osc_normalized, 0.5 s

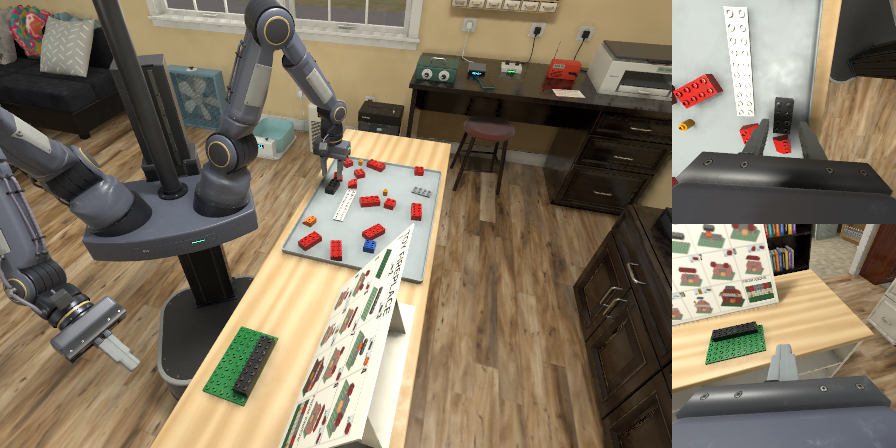R 578 -45 127, 61 59 -53, 69 -72 0, 0. L 12 502 71, 0 0 -100, -62 -79 0, 43. Base. Camera 1012 210 765, -72 22 -66, 29 96 0

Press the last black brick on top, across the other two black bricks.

[0.002, 0.002, -0.001, 0.000, 0.000, 0.000, 0.97, -0.006, 0.009, -0.068, 0.000, 0.000, 0.000, 0.23, 0.000, 0.000, 0.000]
